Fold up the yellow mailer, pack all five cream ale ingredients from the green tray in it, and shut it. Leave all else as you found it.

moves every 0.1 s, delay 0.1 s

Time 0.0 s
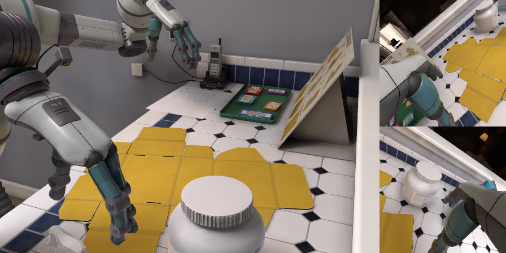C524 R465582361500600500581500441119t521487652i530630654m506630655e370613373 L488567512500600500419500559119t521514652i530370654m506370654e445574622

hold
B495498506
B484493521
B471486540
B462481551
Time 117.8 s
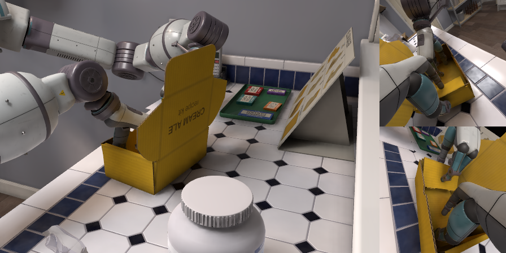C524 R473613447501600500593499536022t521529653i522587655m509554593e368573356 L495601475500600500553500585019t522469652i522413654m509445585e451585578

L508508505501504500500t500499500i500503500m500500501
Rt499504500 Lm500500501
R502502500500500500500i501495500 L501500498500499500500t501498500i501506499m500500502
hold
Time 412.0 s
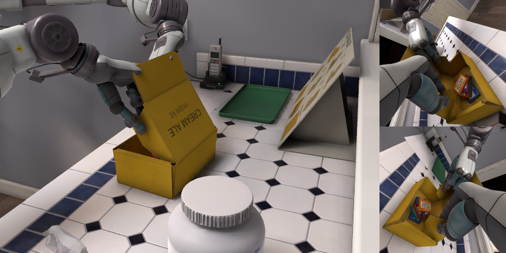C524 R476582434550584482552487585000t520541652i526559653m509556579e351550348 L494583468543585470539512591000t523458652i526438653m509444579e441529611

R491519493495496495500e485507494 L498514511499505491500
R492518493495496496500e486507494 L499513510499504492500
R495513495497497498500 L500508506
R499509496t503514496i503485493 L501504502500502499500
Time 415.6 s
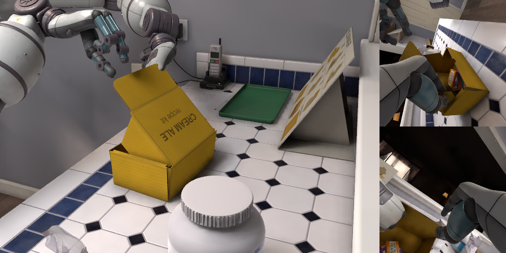C524 R461553453552573455562432461017t521532653i523584655m509554593e380584391 L493588472551578465547509588000t521456652i528439654m509444579e438531616

hold
hold
R507505499501501501500
R514510498501501502500
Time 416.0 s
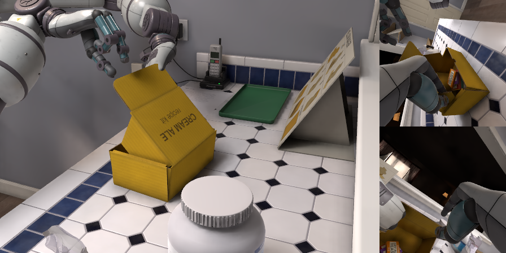C524 R462554453552573455562432461017t521532653i523584655m509554593e380584392 L493588472551578465547509588000t521456652i526439654m509444579e438531616

R516512498501501502500 Lt504486496i502511496
R514512499 Lt504485495i502513495
R513512499 Lt504484495i502515494
R512512499e497502499
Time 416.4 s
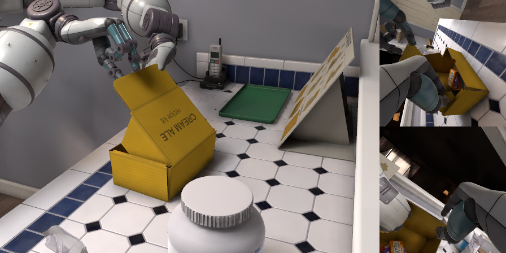C524 R469560452550574455563434459017t521532653i523584655m509554593e380586393 L493588472551579465547509588000t521456652i525439654m509444579e438531616

R507508499
hold
R500501500 Lt504489497i502509497
Lt504487496i502510496
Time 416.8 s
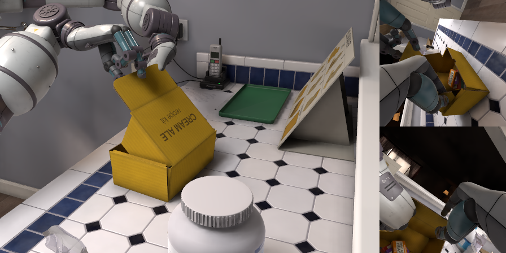C524 R470561452550574455563434459017t521532653i523584655m509554593e379586393 L493588472551579465547509588000t521456652i526439654m509444579e438531616

Lt504485496i502513495
Lt505483495i503514494
R500499500 Li503514494
R499499499 Li502515494
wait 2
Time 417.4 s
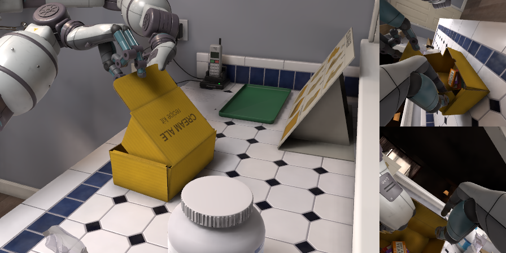C524 R470561451550574455563433459017t521532653i523584655m509554593e379586393 L493588472551578465547509588000t521456652i526438654m509444579e438531616

hold
Lt505489497i502509497
Rt500503500i500496500 Lt505487496i502512496
Rt500505500i501494500 Lt505485495i502514495
Ri501494500 Lt505483494i502515494
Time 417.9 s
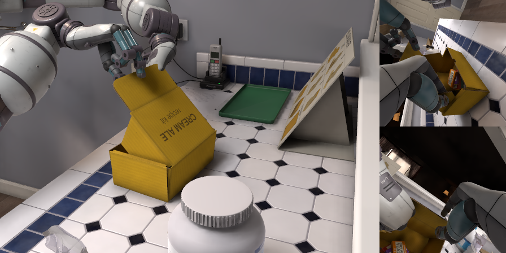C524 R470561451550574455563434459013t521534653i523581655m509554593e379586393 L493588472551579465547509588000t521456652i525439654m509444579e438531616

Rt500504500i501494500 Lt505485495i502513495
Rt500504500i501494500 Lt505483494i502514494
Rt500504500i501494500
Rt500504500i501494500
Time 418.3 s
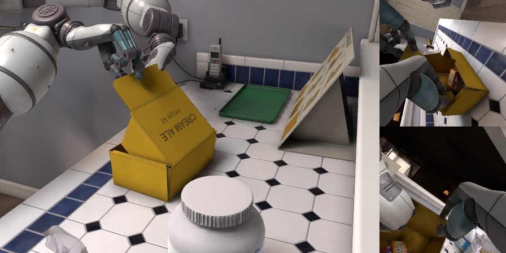C524 R470561451550574455563434459004t522540653i524573655m509554593e379586393 L493588472551578465547509588000t521456652i525439654m509444579e438531616

Rt499504500i500494500 Lt505489497i502509497
Rt499504500i500494500 Lt505488496i502511496
Rt500504500i500495500 Lt505490497i502509497
Rt500504500 Lt505488496i502511496
